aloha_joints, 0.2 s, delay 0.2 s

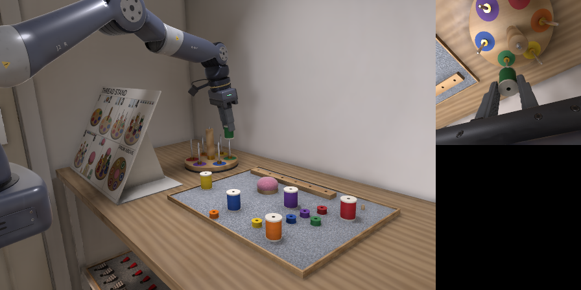R joints -5 75 27 -5 69 29, 760 38 127, 16 -7 -99, 40 92 0, 30. Torso joints 589. Base. Camera -19 -650 333, 70 67 -25, 68 -73 -5
[-0.079, 1.308, 0.475, -0.089, 1.207, 0.514, 0.27, 0.589, 0.000, 0.000, 0.000]

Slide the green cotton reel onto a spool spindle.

[-0.080, 1.334, 0.479, -0.090, 1.177, 0.517, 0.23, 0.589, 0.000, 0.000, 0.000]
